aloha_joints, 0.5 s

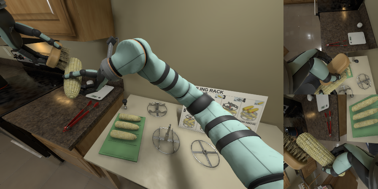R joints 85 21 -36 101 -116 78 -39, 378 179 1306, -20 98 9, 26 14 -96, 27, tips 14 19 104, 20 59 105, 5 58 105. L joints 129 82 -82 94 -106 122 -72, 451 240 1371, 40 -65 -65, 0 -70 71, 37, tips 14 -13 105, 18 -62 105, 4 -63 105. Torso joints 301. Base. Camera 119 -6 1445, 80 -7 -60, -8 -100 1
[2.253, 1.426, -1.435, 1.647, -1.843, 2.132, -1.261, 0.46, 0.014, -0.013, 0.105, 0.018, -0.062, 0.105, 0.004, -0.063, 0.105, 1.480, 0.374, -0.635, 1.767, -2.025, 1.367, -0.677, 0.34, 0.014, 0.019, 0.104, 0.020, 0.059, 0.105, 0.005, 0.058, 0.105, 0.301, 0.000, 0.000, 0.000]

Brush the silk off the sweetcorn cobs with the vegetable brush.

[2.087, 1.571, -1.296, 1.747, -1.594, 1.870, -1.227, 0.28, 0.015, -0.044, 0.096, 0.017, -0.043, 0.100, 0.004, -0.053, 0.103, 1.480, 0.375, -0.635, 1.765, -2.023, 1.367, -0.682, 0.15, 0.017, 0.058, 0.086, 0.017, 0.031, 0.092, 0.005, 0.045, 0.099, 0.301, 0.000, 0.000, 0.000]
